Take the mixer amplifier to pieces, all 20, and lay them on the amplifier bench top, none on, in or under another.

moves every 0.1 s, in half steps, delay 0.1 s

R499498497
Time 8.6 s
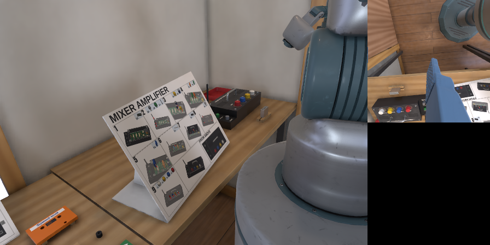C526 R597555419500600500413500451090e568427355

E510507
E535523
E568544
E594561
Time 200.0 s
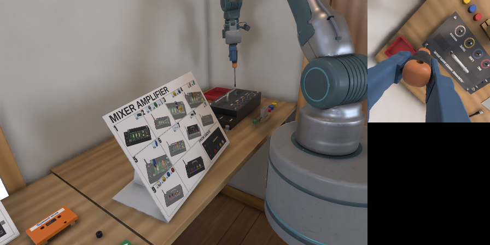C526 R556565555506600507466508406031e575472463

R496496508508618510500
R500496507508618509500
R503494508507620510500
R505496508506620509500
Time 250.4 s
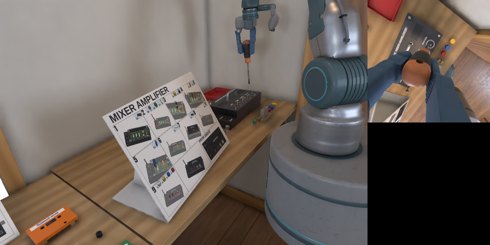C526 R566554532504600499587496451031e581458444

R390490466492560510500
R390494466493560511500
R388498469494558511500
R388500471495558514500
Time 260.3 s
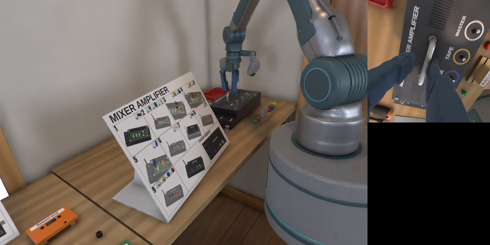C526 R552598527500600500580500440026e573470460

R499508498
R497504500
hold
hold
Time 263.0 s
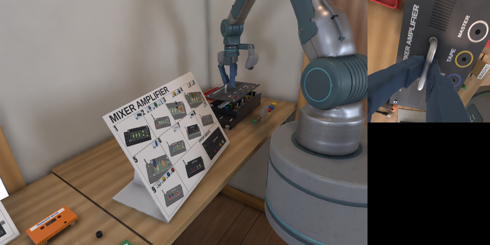C526 R546588527500600500580500440009e572466455

R398478481
R392486476
R392490473
R394492469
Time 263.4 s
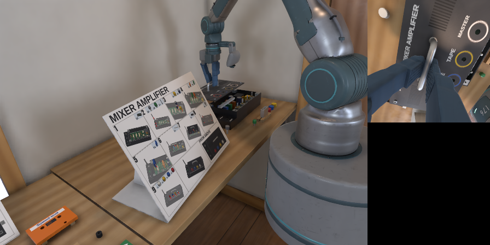C526 R524585522501600500580500440009e562468453

R395494467
R393496461500502500500
R393500455
R395500452
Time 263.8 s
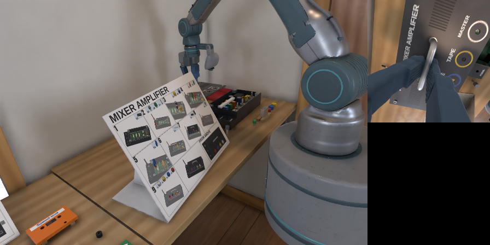C526 R500585515501600500579499439009e551472450

R398504447500500503500
R402504442
R405504437
R407502433
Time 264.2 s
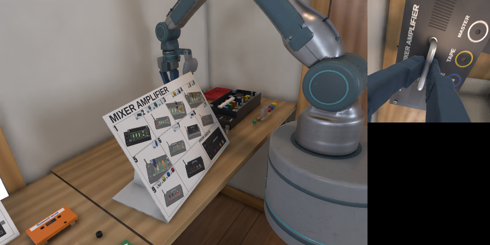C526 R479587503501600500579500439009e540476446

R410504430
R415506429
R418508424
R423510418498502501500
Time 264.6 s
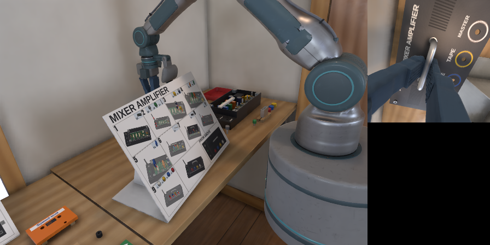C526 R460589488501600500579500439009e530480440

R427512412
R432514411
R435514411
R436516410
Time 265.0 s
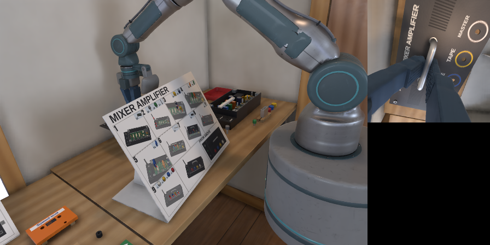C526 R444593469501600500578500438009e521485432

R438518406
R444522404
R453526405
R460538414
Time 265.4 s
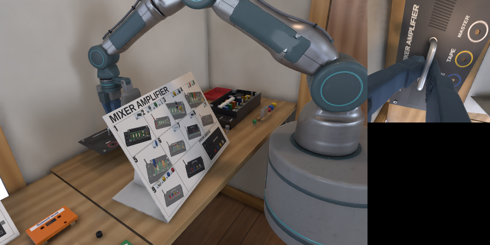C526 R432599448501600500578500438009e512490423

R468548431500502500500
R482552458
R495548484
R502534499
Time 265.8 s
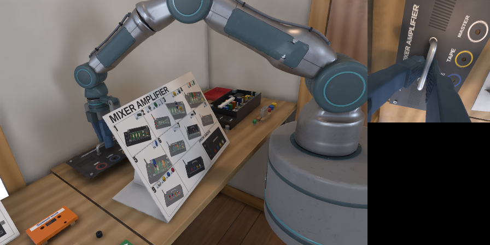C526 R427611438501600500578499437009e506498419

R503522500
R503514500
R503508500
R501502502
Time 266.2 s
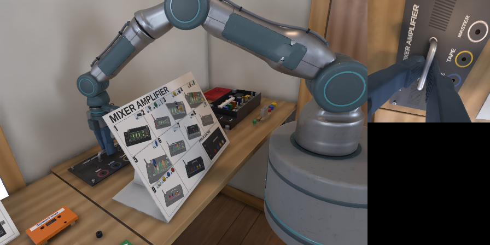C526 R426615438501600500578499437009e505500419

R503500500
hold
R503498500501500502519
hold
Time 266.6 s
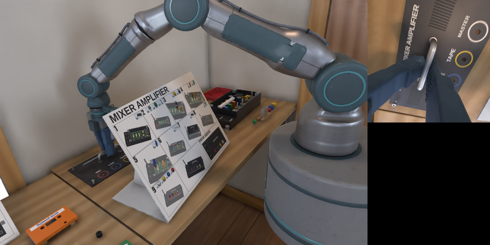C526 R426616438500600500578500437009e505500419

R503498500500500500500
hold
hold
hold
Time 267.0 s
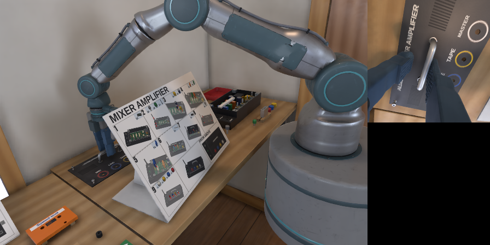C526 R426616438500600500578500437028e505501419

hold
R504484499
R506468498500500500494
R505448491499502498500
R504438479496508495500
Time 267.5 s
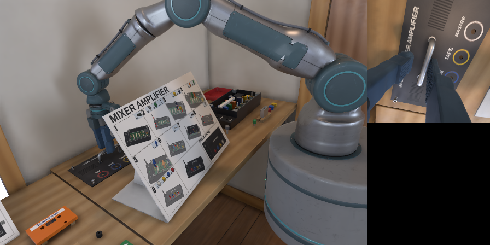C526 R427610437501600500577499437023e507497418

R498450447490522490500
R496468415484534485500
R493492397481540482500
R493504393478540483500
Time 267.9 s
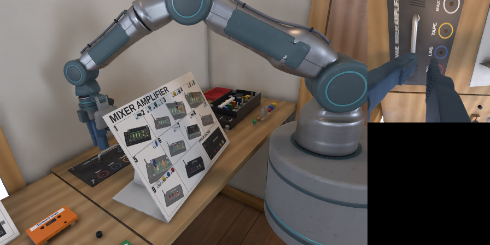C526 R425603421509599489561486422022e505499413

R494516401477538487500
R494524412478536490500
R496530435482528492500
R496532458487520496500
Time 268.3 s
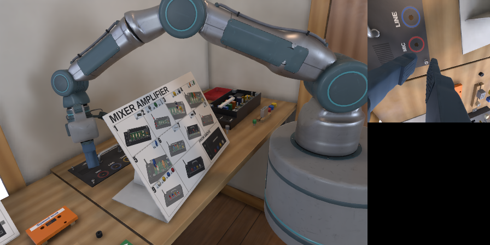C526 R424608403513595472538470413022e501505410

R498530479
R501524492
R501512496
hold
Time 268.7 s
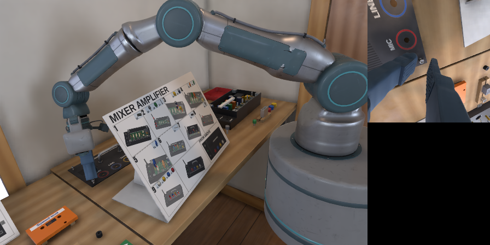C526 R423614400512594469534467412022e499509410

hold
hold
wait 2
R505496504
hold
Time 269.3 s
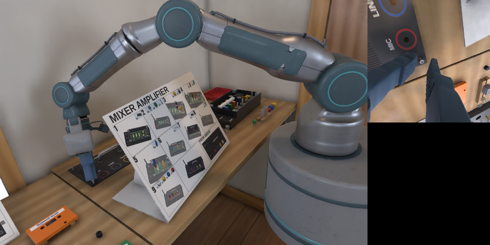C526 R423614400512594469534467412022e499508410

hold
hold
R503504499500500500491
R501512498
R501516498
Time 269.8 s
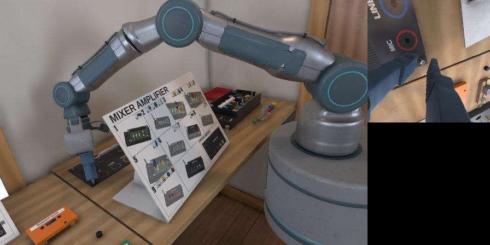C526 R423615400512594469534467412021e499510410

R503514499
R504510500
R504508501500500500497
R502504501
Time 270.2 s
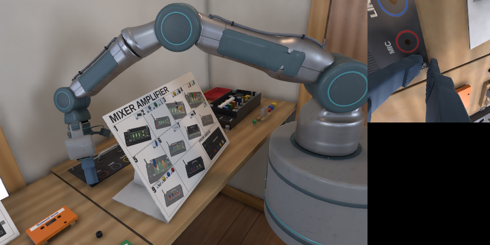C526 R423618400512594469534467412010e498511410

R502502501
R504504500
R504506500
R504506500
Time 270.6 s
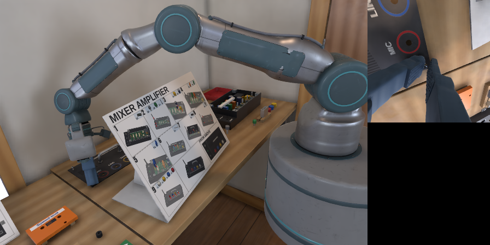C526 R423619400512594469534467412009e498512410

R504506500500500500503
R505506498500500500503
R505504498500500500503
R506506496498500499496
